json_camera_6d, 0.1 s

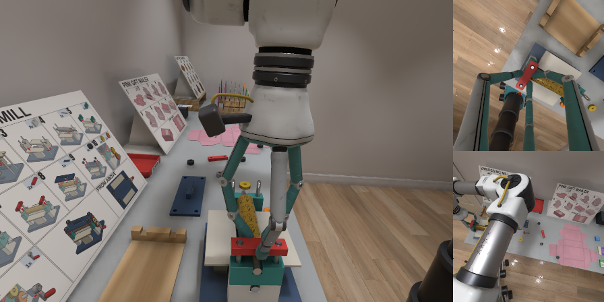R 44 120 314, -6 94 34, -3 -34 94, 20, tips 0 -20 199, 11 9 198, -11 9 198. Base. Camera 364, 5 -92 -38
{"arm": {"position": [0.044, 0.120, 0.314], "rotation": [-0.998, -0.048, -0.047, -0.028, -0.345, 0.938], "gripper": 0.020, "thumb": [0.000, -0.020, 0.199], "index": [0.011, 0.009, 0.198], "middle": [-0.011, 0.009, 0.198]}, "base": [0.000, 0.000, 0.000]}

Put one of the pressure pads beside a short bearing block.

{"arm": {"position": [0.045, 0.122, 0.314], "rotation": [-0.998, -0.049, -0.048, -0.028, -0.344, 0.939], "gripper": 0.005, "thumb": [0.000, -0.013, 0.197], "index": [0.008, 0.005, 0.196], "middle": [-0.008, 0.005, 0.197]}, "base": [0.000, 0.000, 0.000]}
